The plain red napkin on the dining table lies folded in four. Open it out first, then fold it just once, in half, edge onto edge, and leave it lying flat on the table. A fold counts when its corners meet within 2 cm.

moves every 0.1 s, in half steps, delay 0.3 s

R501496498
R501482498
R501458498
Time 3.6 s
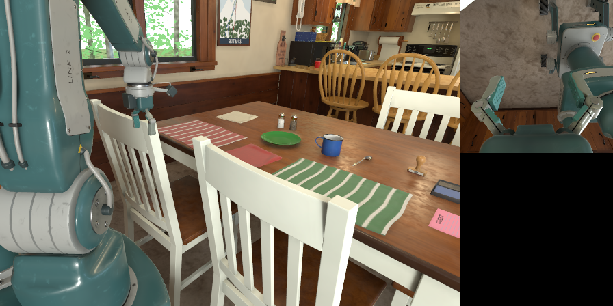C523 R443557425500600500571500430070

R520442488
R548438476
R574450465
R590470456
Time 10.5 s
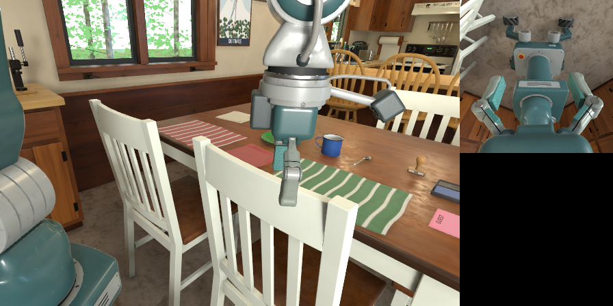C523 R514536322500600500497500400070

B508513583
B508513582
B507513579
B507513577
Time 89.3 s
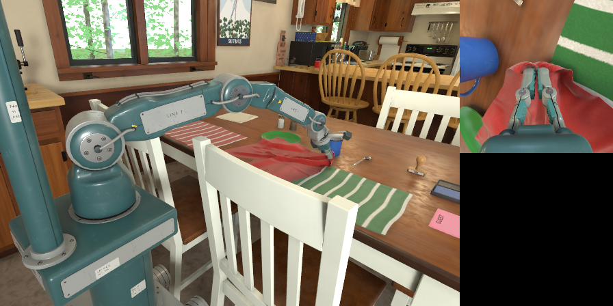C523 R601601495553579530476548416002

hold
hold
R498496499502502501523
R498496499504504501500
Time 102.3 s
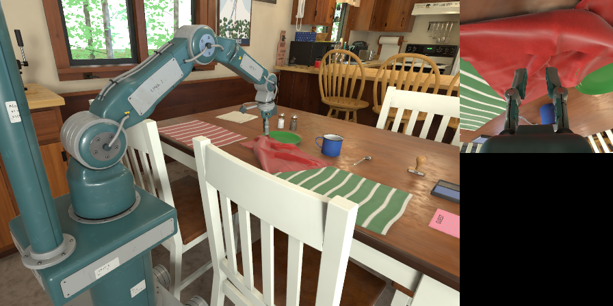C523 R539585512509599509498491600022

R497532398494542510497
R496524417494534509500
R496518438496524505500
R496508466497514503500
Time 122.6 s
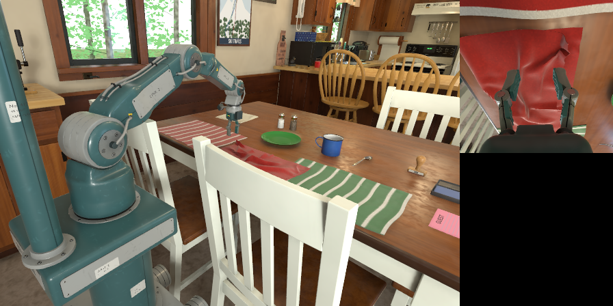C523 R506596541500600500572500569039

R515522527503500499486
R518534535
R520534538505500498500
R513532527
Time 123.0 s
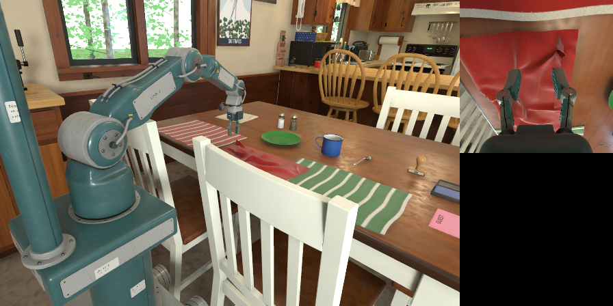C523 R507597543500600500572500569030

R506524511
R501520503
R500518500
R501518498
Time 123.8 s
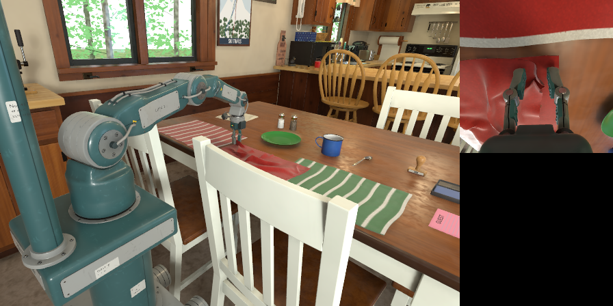C523 R511610551501600502572497569025

R499494497500494500500
R499494497498492499500
R499494497500494500500
R500490500500498500500
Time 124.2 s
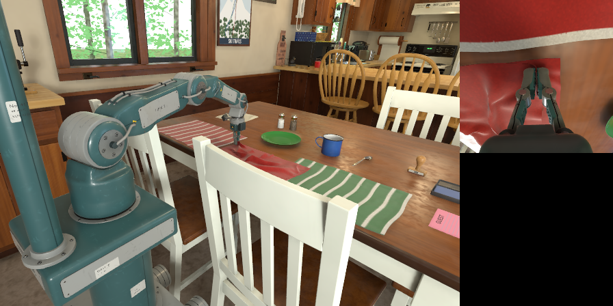C523 R511611551502600503574496567002

R500488500500504500500
hold
hold
hold
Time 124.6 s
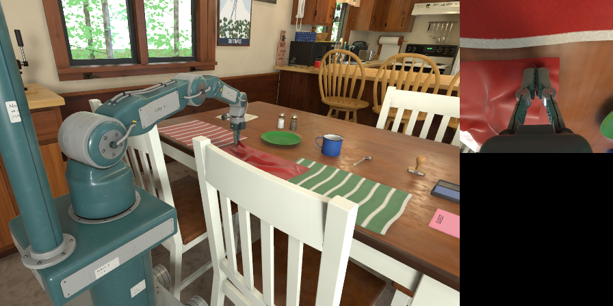C523 R511610551502600503572497570002

hold
hold
R501496498
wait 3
R499490504503500499500
R498486510505500498500
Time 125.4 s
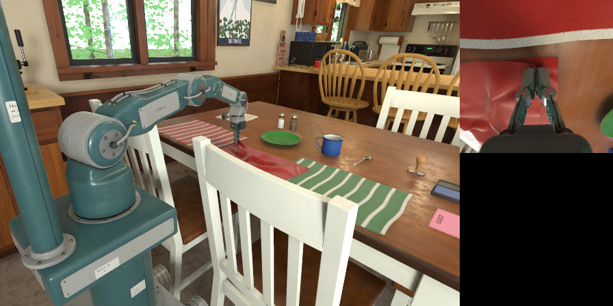C523 R511609551502600503572497569002

R499490513506500496500
R500500511506500496500
R502508507505500498500
R500510504505500498500
R500506500
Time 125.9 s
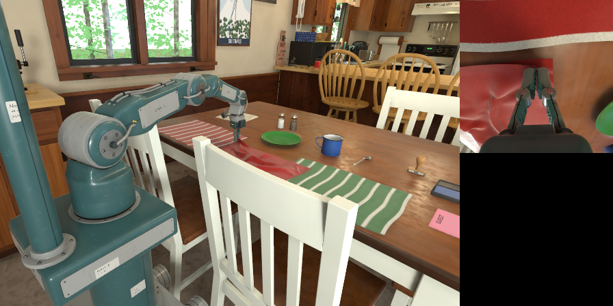C523 R511608553504600506572494569002

hold
hold
hold
R499496497502504501517
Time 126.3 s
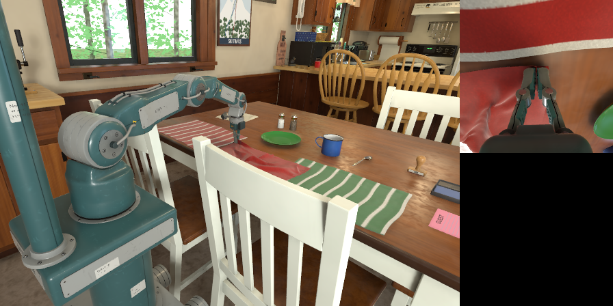C523 R511610555505599509572490568002

R498494499502506501500
R500492500500500500500
R504494501501496498500
R512494509507496494500
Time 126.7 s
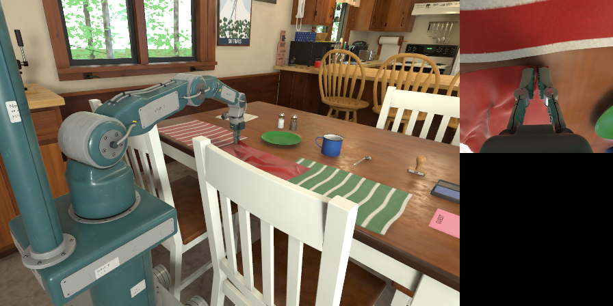C523 R511610555505599509573490567005

R519488512512498492500
R523464502508504497500
R526438489502510501500
R533430466497516503500
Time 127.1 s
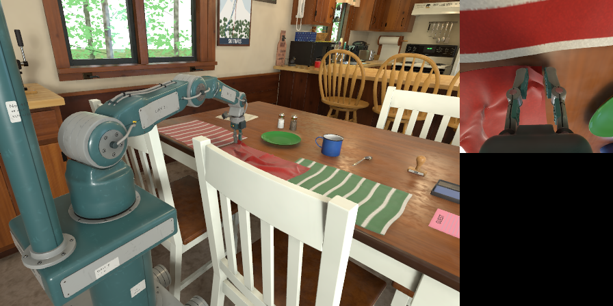C523 R513610556507599511572487568019

R544436442493520506500
R554454427493524508500
R560474418493528508500
R564484413493528508500
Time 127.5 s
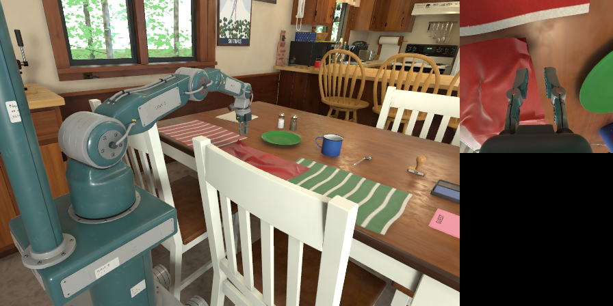C523 R520597552508599512578486561019

R564484413493528506500
R564484413493528506500
R564486413493528506500
R564496413494530504500
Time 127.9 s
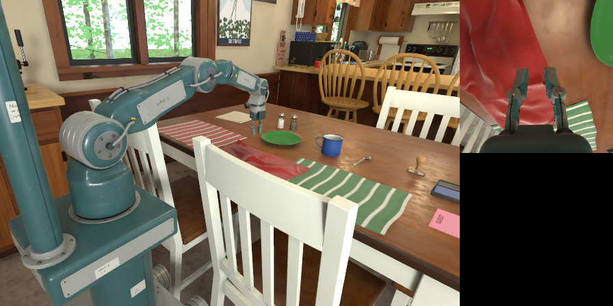C523 R532592536504600506588493546019

R563506415495530502500
R562514417497528503500
R562522417499526502500
R561528421500526500500
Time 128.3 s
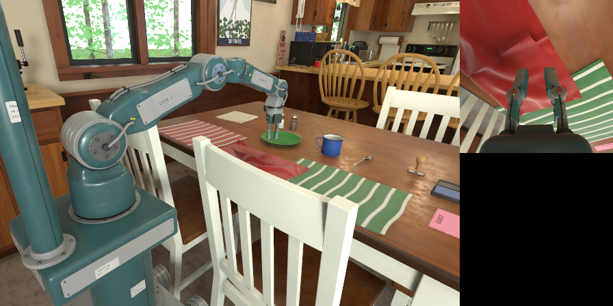C523 R549591515501600501597499523019

R558532424500526500500
R548526437501522498500
R535516454499516497500
R517506474498508499500
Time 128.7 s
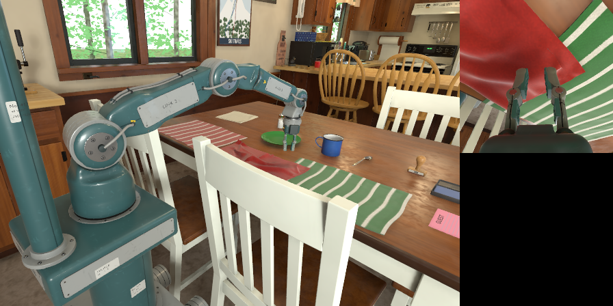C523 R563597497499600500600501502019

hold
R498496499
hold
R499500497
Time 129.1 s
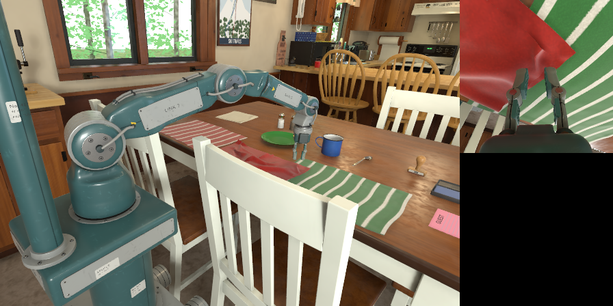C523 R569601489500600500600500492019

R497518490
R498536484
R497536486
R497526490
R498520495
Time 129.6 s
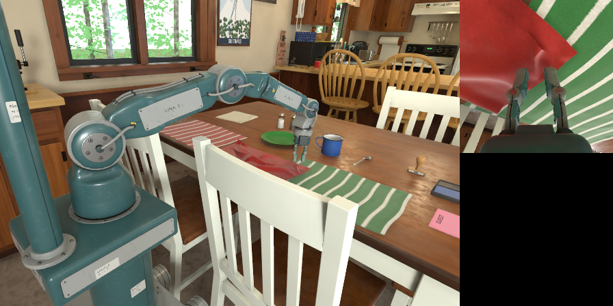C523 R569604488500600500600500492019

R498516499
R498508499
R498500499
hold
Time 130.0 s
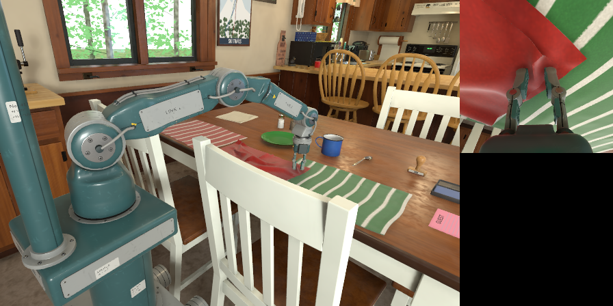C523 R569611486500600500600500492019

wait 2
R498498499500504500491
R498498499500506500491
R498498499500502500492
R498496499500496500495
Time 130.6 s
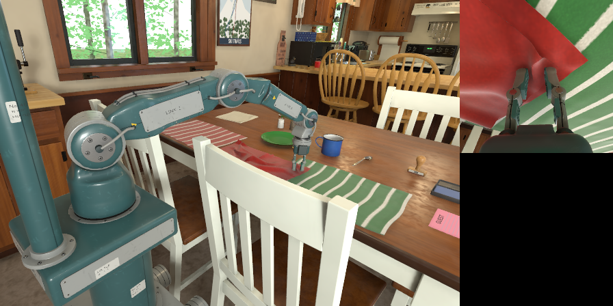C523 R569611486500600500600500492019

R498496499500492500500
R498498499501492498500
R498498499501498498500
R498494499500504500500
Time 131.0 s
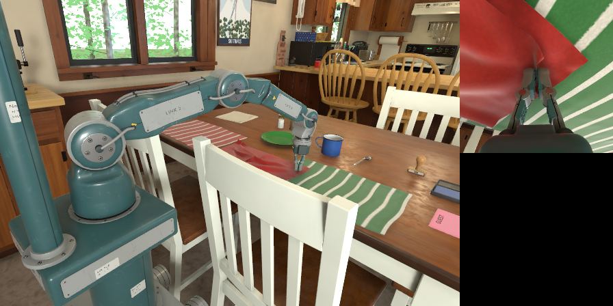C523 R569611486500600500600500492002

R498490499
R498484499500502500500
R498476499
R498474499
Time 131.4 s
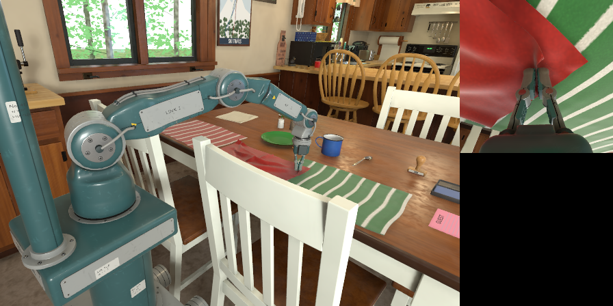C523 R569611486500600500600500493002

R498482499
hold
hold
hold
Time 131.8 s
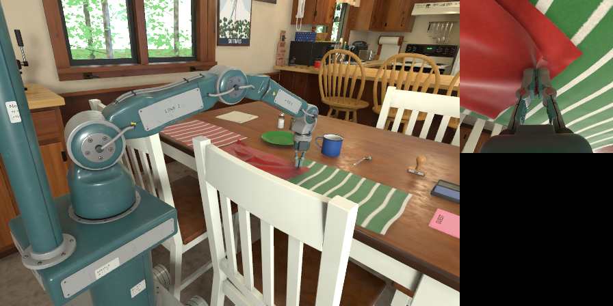C523 R569607486500600500600500492002

hold
hold
hold
R497496501
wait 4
R510488502501500481500
R522482504502500462500
R525484503501500453500
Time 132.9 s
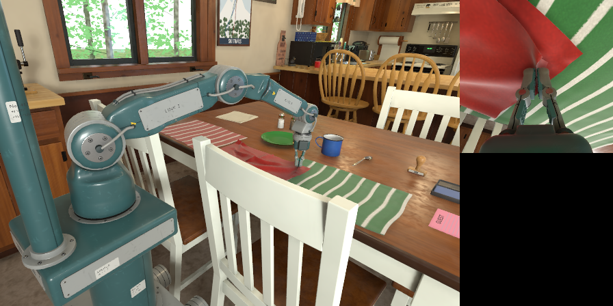C523 R569607487500600500600500492002

R525496503502500451500
R521506506502500456500
R515510506501500464500
R507506503502498479500
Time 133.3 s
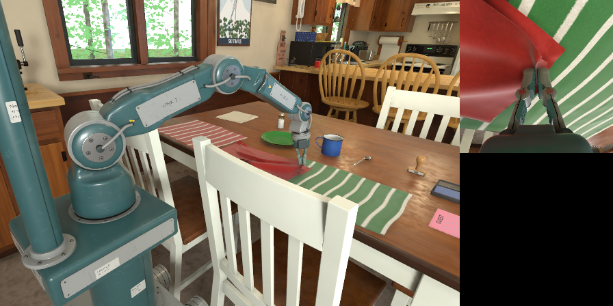C523 R573605487523597500597477492002

hold
hold
hold
hold
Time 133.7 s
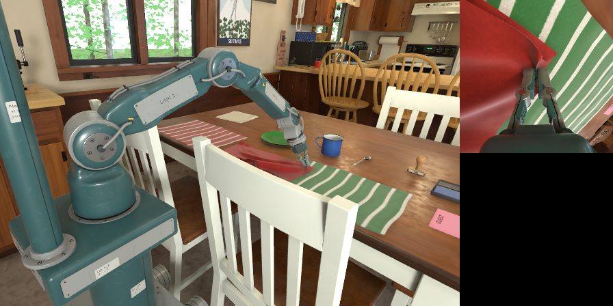C523 R577607488546589502588454492002

hold
R500502500
R503506499500502500515
R503504499500504500500
R500496500503506499500
R498492499500502500500
